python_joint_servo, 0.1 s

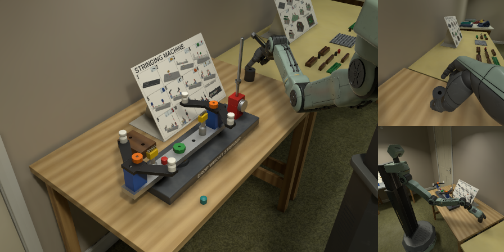R joints 4 45 59 -1 -54 51, 922 -17 89, 39 42 -82, 74 -68 0, 48, tips 19 10 148, 19 102 150, 8 53 90, -14 49 80. Torso joints 531. Base. Camera -588 579 895, 79 -16 -59, -19 -98 1
arm.servo_j([0.065, 0.779, 1.026, -0.024, -0.946, 0.893])
arm.gripper.move(0.048)
arm.move_thumb(0.019, 0.010, 0.148)
arm.move_index(0.019, 0.102, 0.150)
arm.move_middle(0.008, 0.053, 0.090)
arm.move_ring(-0.014, 0.049, 0.080)
torso.move(0.531)
base.move(0.000, 0.000, 0.000)

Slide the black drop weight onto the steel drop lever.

arm.servo_j([0.065, 0.774, 1.020, -0.025, -0.935, 0.893])
arm.move_middle(0.008, 0.052, 0.089)
